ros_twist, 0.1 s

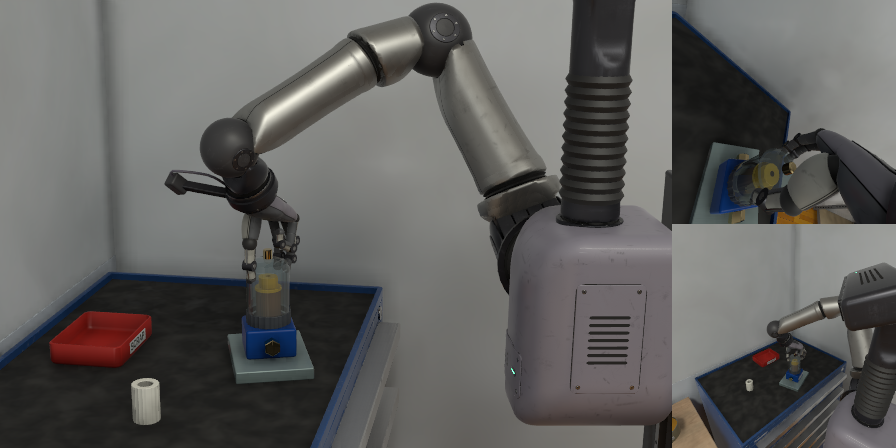R 401 -238 129, 0 0 -100, -51 -86 0, 49, tips 18 8 104, 19 70 105, 4 69 105, -9 36 48. Base. Camera 331 1065 532, -1 -97 -25, -100 1 0

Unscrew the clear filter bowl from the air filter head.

twist: {linear: {x: 0.004, y: -0.004, z: -0.002}, angular: {x: 0.00, y: 0.00, z: 0.07}}
gripper: {position: 0.034}
thumb: {thumb_x: -0.020, thumb_y: -0.024, thumb_z: 0.014}
index: {index_x: 0.000, index_y: 0.000, index_z: 0.000}
middle: {middle_x: 0.003, middle_y: 0.015, middle_z: 0.007}
ring: {ring_x: 0.000, ring_y: 0.000, ring_z: 0.000}
cmd_vel: {linear: {x: 0.000, y: 0.000}, angular: {z: 0.00}}
